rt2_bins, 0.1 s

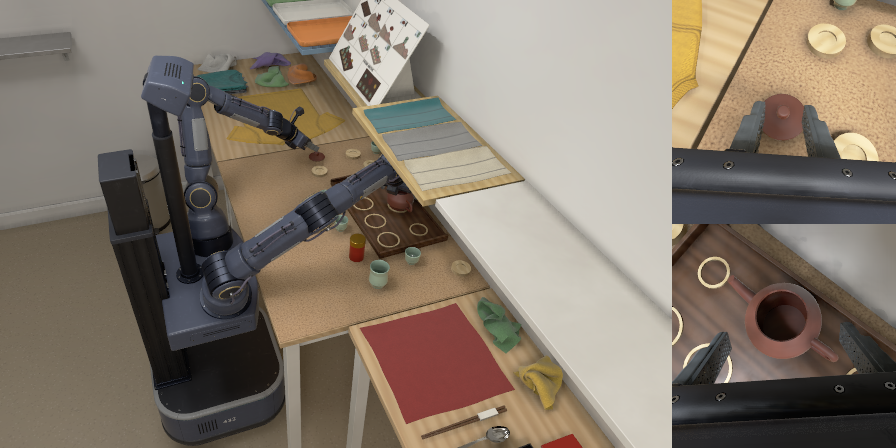R 690 -28 898, 41 41 -82, 70 -71 0, 108. L 512 373 864, 72 19 -67, 26 -97 0, 37. Base. Camera -40 -1308 1993, 28 70 -65, 94 -34 3

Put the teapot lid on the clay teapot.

0 123 122 129 130 127 123 12 130 129 126 128 128 128 163 128 128 128
